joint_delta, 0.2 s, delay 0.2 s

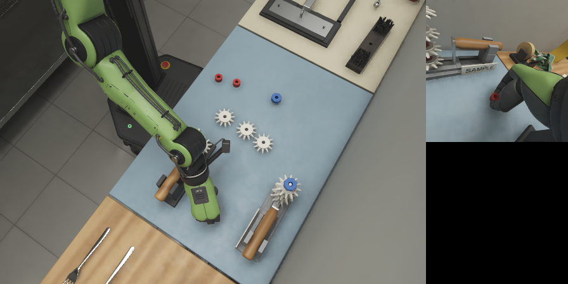R joints 13 27 52 -39 61, 504 -475 18, 13 9 -99, 54 -84 0, 8, tips 15 30 125, 15 63 126, 6 43 74, -10 40 66. Torso joints 936. Base. Camera 580 -625 916, -16 32 -93, 91 41 -1

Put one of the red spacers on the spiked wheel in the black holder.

R496502509494502492t501507498i501492497m500500497r500500497
